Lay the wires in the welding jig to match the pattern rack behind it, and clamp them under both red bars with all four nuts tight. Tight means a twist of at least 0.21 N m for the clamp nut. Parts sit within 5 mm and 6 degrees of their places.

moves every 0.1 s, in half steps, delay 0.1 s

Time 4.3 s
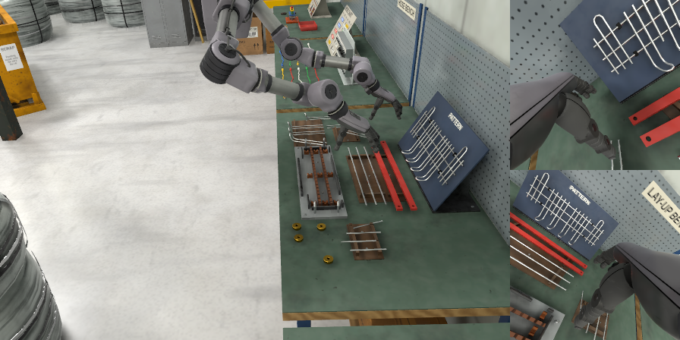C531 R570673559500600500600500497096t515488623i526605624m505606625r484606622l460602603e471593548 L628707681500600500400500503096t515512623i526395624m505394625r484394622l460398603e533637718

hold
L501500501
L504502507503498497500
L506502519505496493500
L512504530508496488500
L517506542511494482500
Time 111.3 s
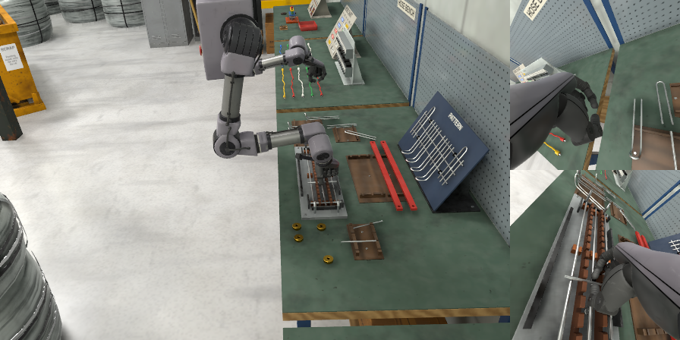C531 R550729596498600494537507593001t515535608i522558610m505544570r489541562l473538556e465672580 L563690753500600500419500441002t515466608i522441609m505457574r489460566l473462560e463659736

R500450500t500499500i500501499m500500503r500500503l500499502
R500442500t500495500i500505499l500499503
R500444500t500492501i501508500m500500502
R500464500t500489500i501510500r500499501
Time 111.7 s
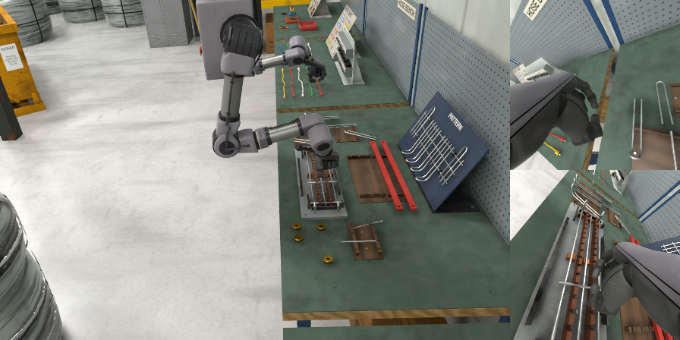C531 R550719596498600494537507593005t515533608i522561609m505544573r489541565l473537559e465671581 L563690753500600500419500441002t515466608i522441609m505457574r489460566l473462560e463659736

Rt500490500i501510500
hold
hold
B499500501
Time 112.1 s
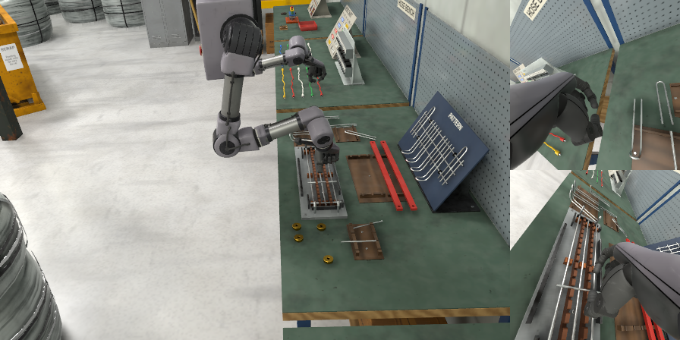C531 R550716596498600494537507593021t515522608i523572609m505544574r489540566l473537559e465672581 L563690753500600500419500441002t515466608i522441609m505457574r489460566l473462560e463659736

B496502506
B491505517
B484508530
B477511542
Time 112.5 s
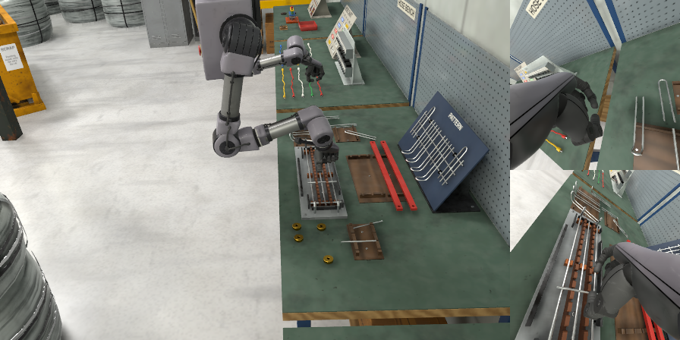C531 R548716600498600494534507594022t515521608i523572609m505544574r489540566l473537559e464672582 L557690757500600500421500438002t515466608i522441609m505457574r489460566l473462560e454659737

B471513553
B467516562
B463517567
B460519574
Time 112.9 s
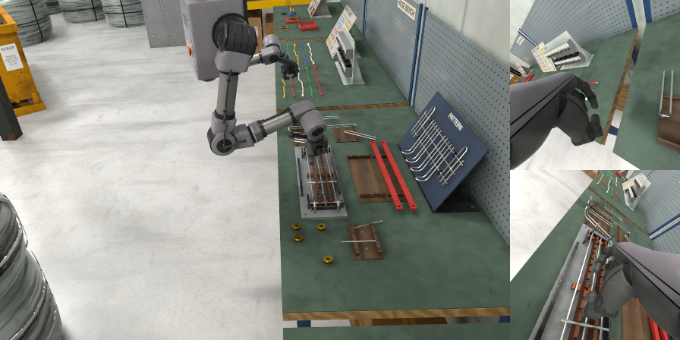C531 R539716617499600493518507598022t515521608i523572609m505544574r489540566l473537559e459672587 L522690774500600500432500426002t515466608i522441609m505457574r489460566l473462560e422659737

B458519577
B456519580
B457519577
B459518575
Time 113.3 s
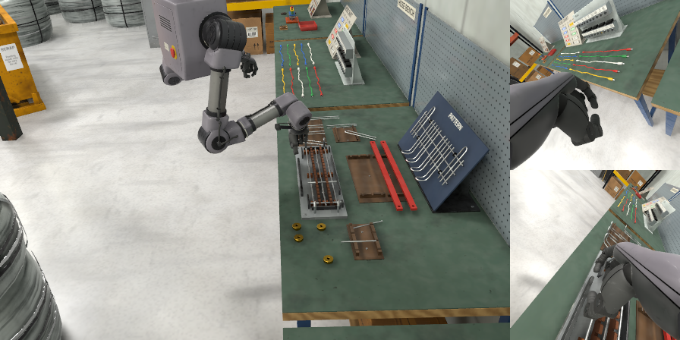C531 R522716639500600493495507600022t515521608i523572609m505544574r489540566l473537559e450672591 L469689787500600500451500413002t515466608i522441609m505457574r489460566l473462560e379659729

B463517569
B467515562
B472513553
B477511543
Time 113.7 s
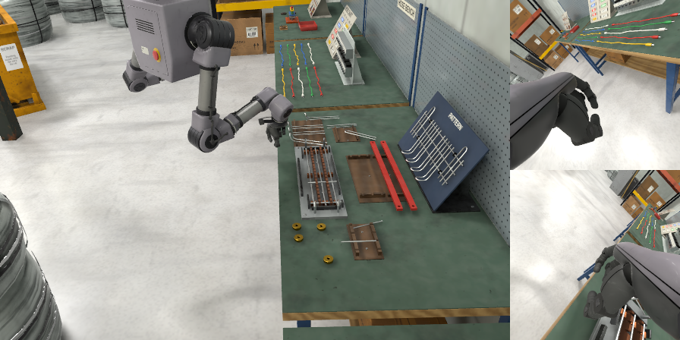C531 R503716653502600493476507597022t515521608i523572609m505544574r489540566l473537559e443672592 L422690789500600500469500405002t515466608i522441609m505457574r489460566l473462560e348659714

B483509532
B489506520
hold
hold
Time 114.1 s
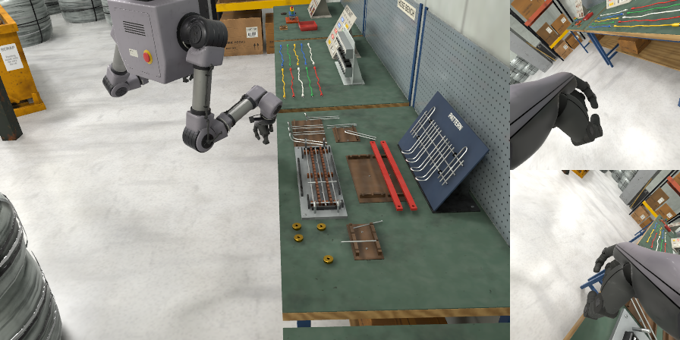C531 R494716658502600493468507594022t515521608i523572609m505544574r489540566l473537559e440672592 L402690786500600500477500403002t515466608i522441609m505457574r489460566l473462560e337659708

hold
hold
hold
hold
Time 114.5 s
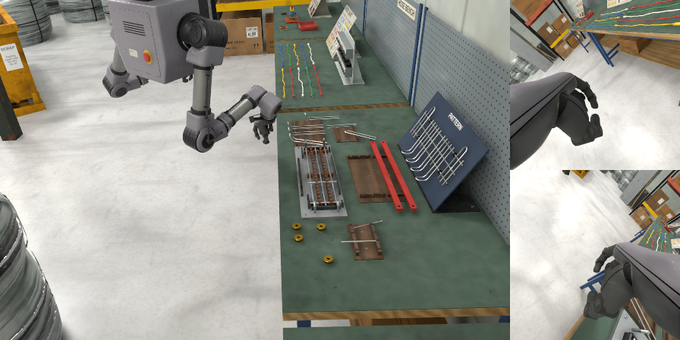C531 R495716658502600494468507594022t515521608i523572609m505544574r489540566l473537559e440672592 L403690786500600500477500403002t515466608i522441609m505457574r489460566l473462560e338659708

R504500502500502500500
R517500509500508500500
R533500518501516499500
R553500527503528500500
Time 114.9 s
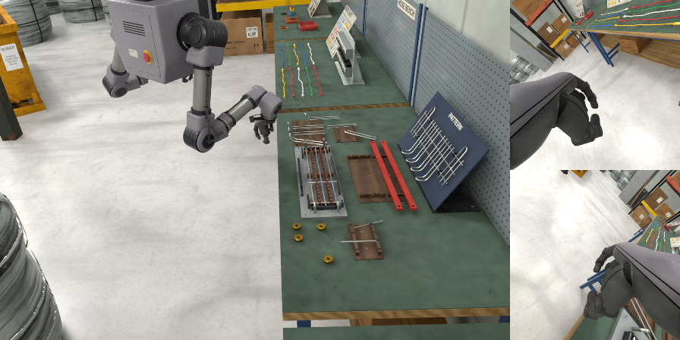C531 R497716660502600494472507596022t515521608i523572609m505544574r489540566l473537559e443672593 L403690786500600500477500403002t515466608i522441609m505457574r489460566l473462560e338659708

R568500535503536500500
R582498544504542499500
R593498553506548497500
R597500555504552499500
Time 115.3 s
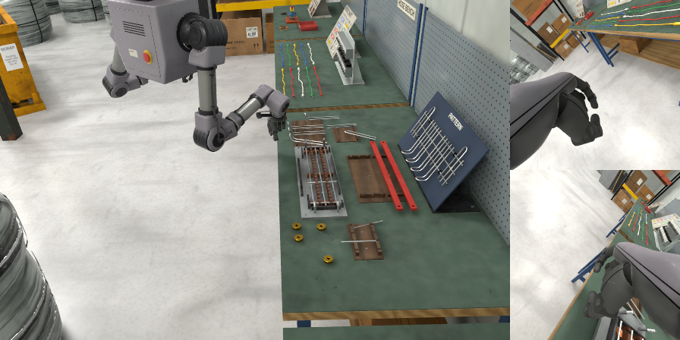C531 R512716668500600496499504600022t515521608i523572609m505544574r489540566l473537559e453674598 L403690786500600500477500403002t515466608i522441609m505457574r489460566l473462560e338659708

R598500553503552497500
R597500552504552496500
R591500552504550496500
R578508543503542497500
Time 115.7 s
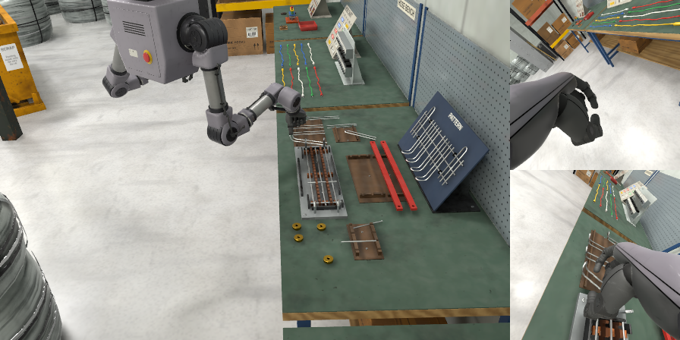C531 R533716680500600499537502593022t515521608i523572609m505544574r489540566l473537559e464674610 L403690786500600500477500403002t515466608i522441609m505457574r489460566l473462560e338659708

R558516533503532497500
R533530518501518499500
R510536507500506497500
R500526500
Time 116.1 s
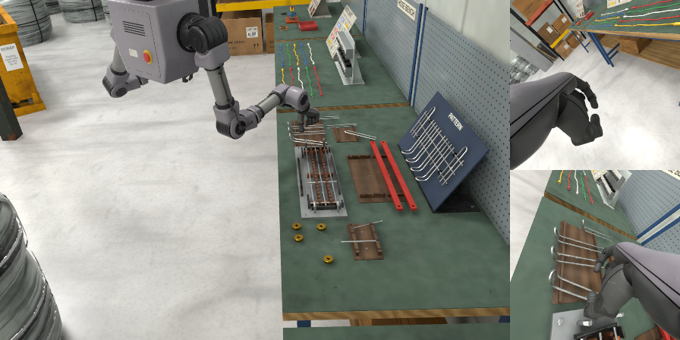C531 R544720686500600500554500584022t515521608i523572609m505544574r489540566l473537559e468673616 L403690786500600500477500403002t515466608i522441609m505457574r489460566l473462560e338659708

hold
hold
hold
R500518500
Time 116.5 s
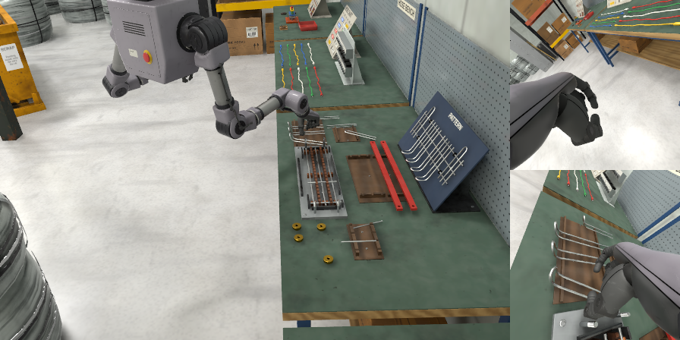C531 R544722686501600500554500584022t515521608i523572609m505544574r489540566l473537559e468673616 L403690786500600500477500403002t515466608i522441609m505457574r489460566l473462560e338659708

R499536499
R499542499499500501500
R499542499
R500534500
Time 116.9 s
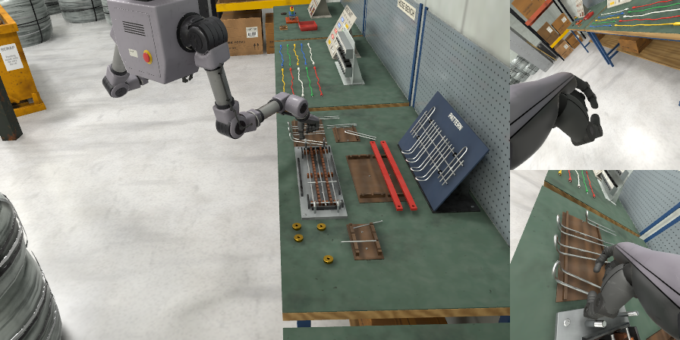C531 R543730686500600499554500584022t515521608i523572609m505544574r489540566l473537559e468673616 L403690786500600500477500403002t515466608i522441609m505457574r489460566l473462560e338659708

R499522499
R500514500
R500510500
R500506500
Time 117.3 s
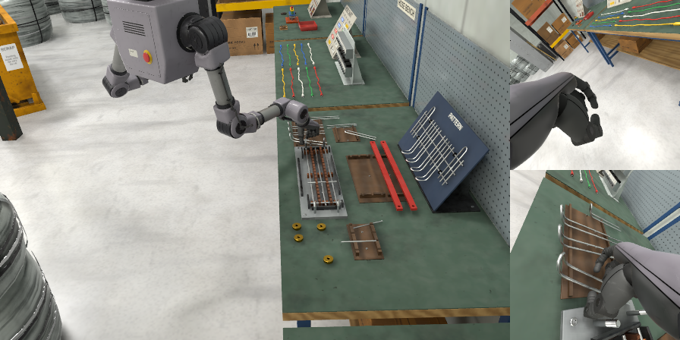C531 R543734686500600499554500584022t515521608i523572609m505544574r489540566l473537559e469673617 L403690786500600500477500403002t515466608i522441609m505457574r489460566l473462560e338659708

hold
hold
Rt500502500i500499500
Rt500505500i499496500
hold
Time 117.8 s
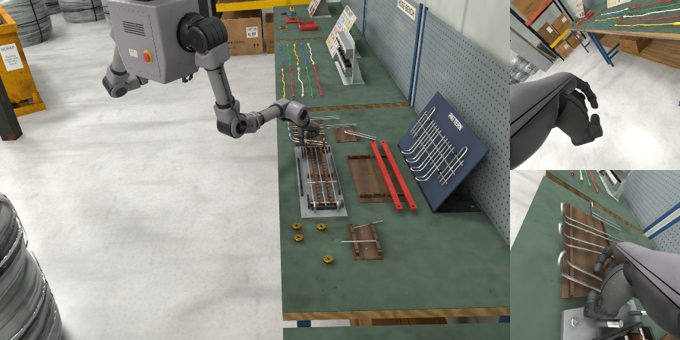C531 R543735685500600499554500584020t515523608i523571609m505544574r489540566l473537559e469673617 L403690786500600500477500403002t515466608i522441609m505457574r489460566l473462560e338659708

Ri499496500
Ri499496500
Ri499496500
Rt500501500i499496500
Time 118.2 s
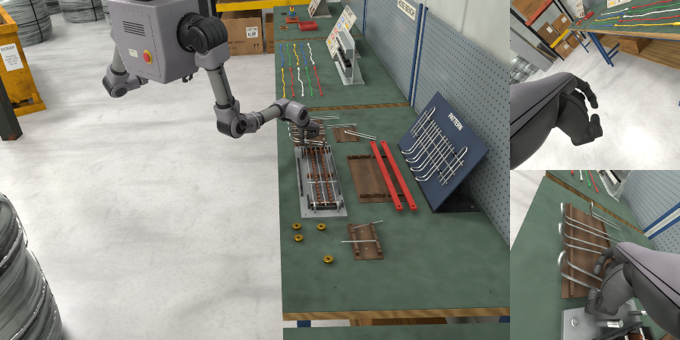C531 R543735685500600499554500584014t515526608i523566609m505544574r489540566l473537559e469673617 L403690786500600500477500403002t515466608i522441609m505457574r489460566l473462560e338659708

Rt500502500i499496500
Rt500503500i499496500
Rt500499500i500500501
Rt501501499i500498499m500500499
Rt501503498i500497498m500500497r500500497l500500498
hold
Rt500505499i499495498m500500497r500500497l500500497
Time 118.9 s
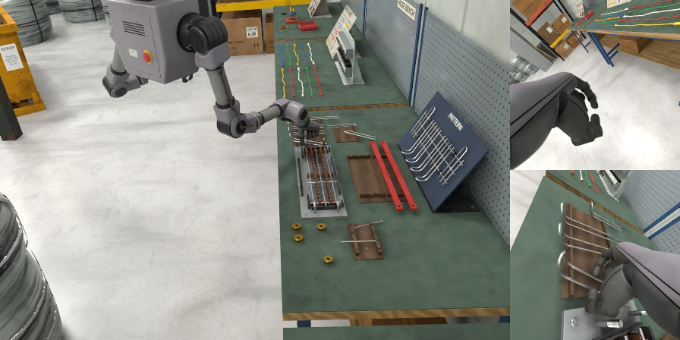C531 R543735686500600499554500584012t516527608i522563609m505544572r489540564l473537558e469673617 L403690786500600500477500403002t515466608i522441609m505457574r489460566l473462560e338659708

Rm500500497r500500497
Rm500500497l500500498
Rm500500497r500500497l500500498
R500500500t501506498m500500497r500501498l500500498
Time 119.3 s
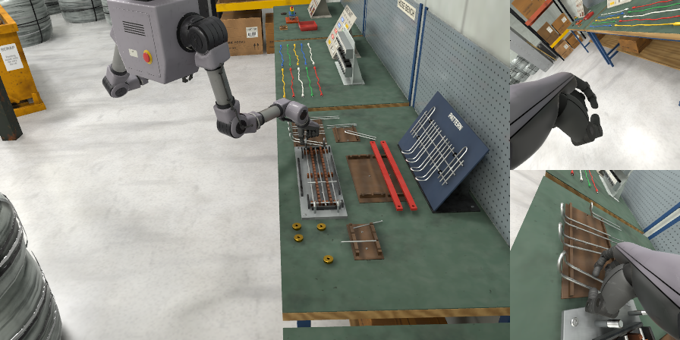C531 R543735686500600499554500584012t515527608i522563610m505544568r489540560l473537555e469673617 L403690786500600500477500403002t515466608i522441609m505457574r489460566l473462560e338659708

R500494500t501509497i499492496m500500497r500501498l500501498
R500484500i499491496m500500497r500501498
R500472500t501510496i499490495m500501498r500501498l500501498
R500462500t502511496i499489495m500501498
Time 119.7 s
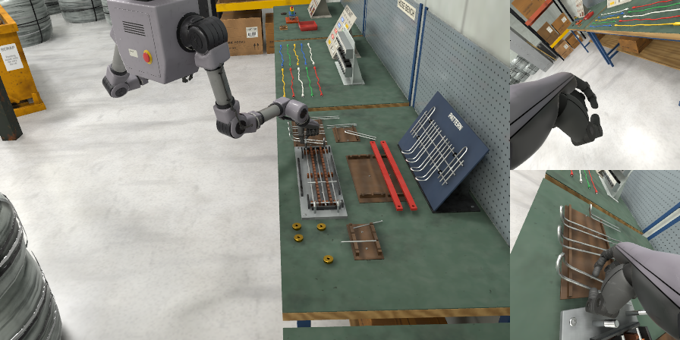C531 R543732686500600499554500584011t515527608i522563610m505544565r488541558l473538553e468673616 L403690786500600500477500403002t515466608i522441609m505457574r489460566l473462560e338659708

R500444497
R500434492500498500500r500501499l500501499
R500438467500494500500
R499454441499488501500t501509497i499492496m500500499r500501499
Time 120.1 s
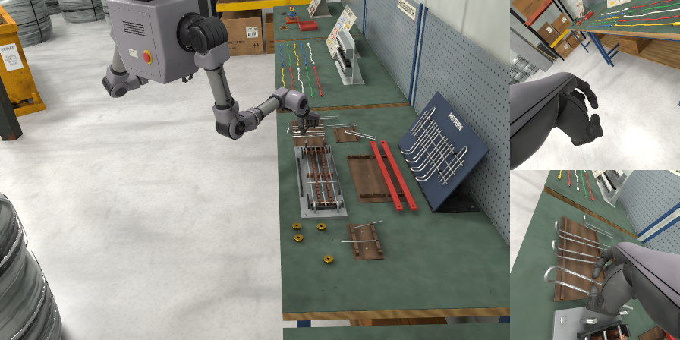C531 R543719683501600500553500585000t516536605i522553606m505545563r488542557l472539552e468673613 L403689787500600500477500403002t515466608i522441609m505457574r489460566l473462560e338659708

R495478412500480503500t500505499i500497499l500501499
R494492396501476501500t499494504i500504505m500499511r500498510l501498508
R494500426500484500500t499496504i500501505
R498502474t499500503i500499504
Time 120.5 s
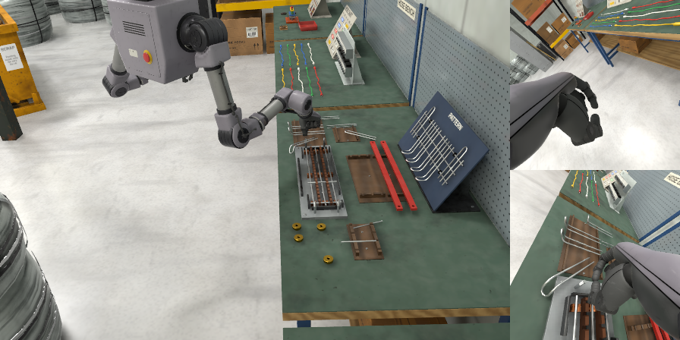C531 R542716664501600499541500591000t516535608i522554609m505543571r489540564l473537557e472672591 L403690786500600499477499403002t515466608i522441609m505457574r489460566l473462560e338659708

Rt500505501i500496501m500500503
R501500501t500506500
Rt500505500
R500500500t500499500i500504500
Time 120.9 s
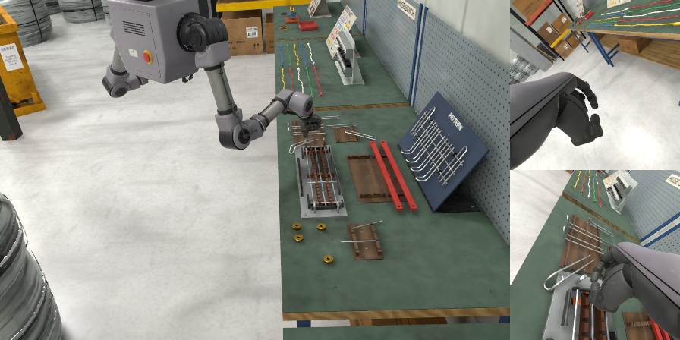C531 R543716665501600499541500591000t515540609i521551610m505543574r489540566l473537559e472672591 L403690786500600500477500403002t515466608i522441609m505457574r489460566l473462560e338659708

Rt500494499i501508499
Rt500490500i501510499
Rt500489501i501511500
Rt500489501i501511501
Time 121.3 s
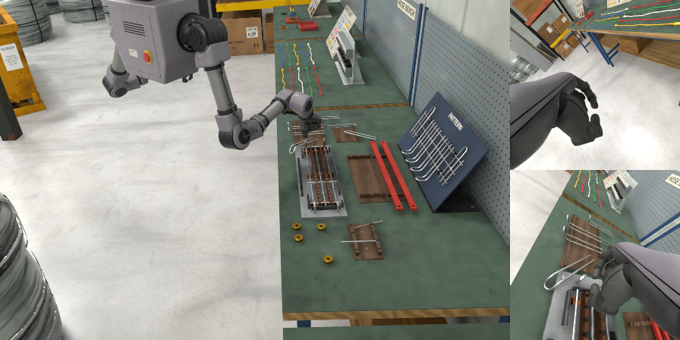C531 R542716665501600499541500591006t515531609i522561609m505543574r489540566l473537559e472672591 L403690786500600500477500403002t515466608i522441609m505457574r489460566l473462560e338659708

Rt500489501i501511500
hold
Rt500496499
hold
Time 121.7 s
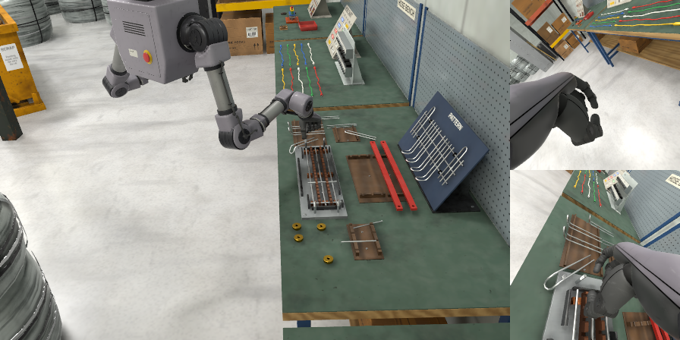C531 R542716665501600499541500591022t515521608i523572609m505543574r489540566l473537559e472672591 L403690786500600500477500403002t515466608i522441609m505457574r489460566l473462560e338659708

hold
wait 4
R501500521500496500500
R501500548500492500500
R504498581500490500500
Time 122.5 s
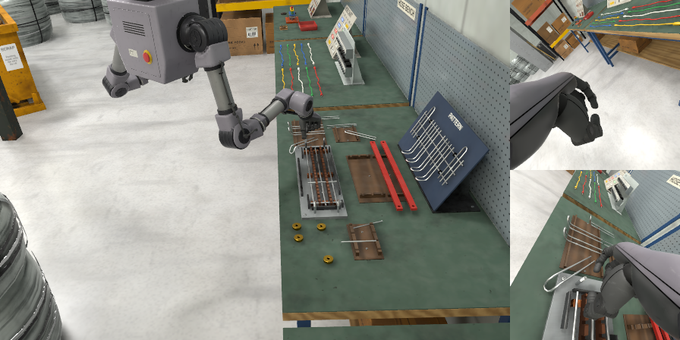C531 R542716669501600499538500592022t515521608i523572609m505543574r489540566l473537559e472673596 L403690786500600500477500403002t515466608i522441609m505457574r489460566l473462560e338659708

R506498598500486500500
R507498613500484500500
R507500622500482500500
R506504615500484500500
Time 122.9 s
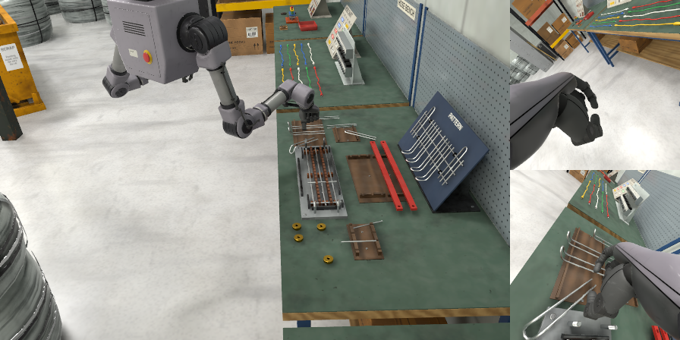C531 R544716693500600499527501596022t515521608i523572609m505543574r489540566l473537559e476671621 L403690786500600500477500403002t515466608i522441609m505457574r489460566l473462560e338660708

R504510592500486500500
R502528555
R501538521
R500530500
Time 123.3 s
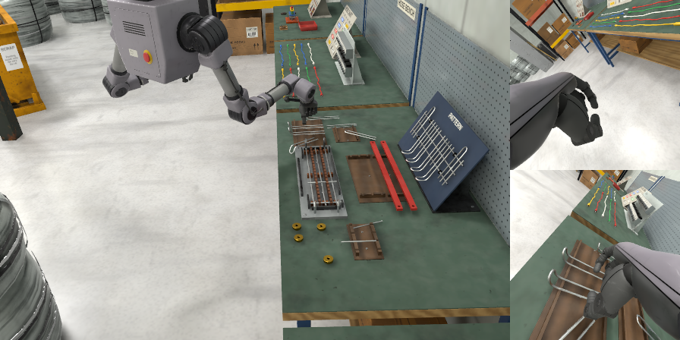C531 R544721706500600499521501598022t515521608i523572609m505543574r489540566l473537559e479666633 L403690786500600500477500403002t515466608i522441609m505457574r489460566l473462560e338659708

R500512497501500499500
hold
hold
R499518499
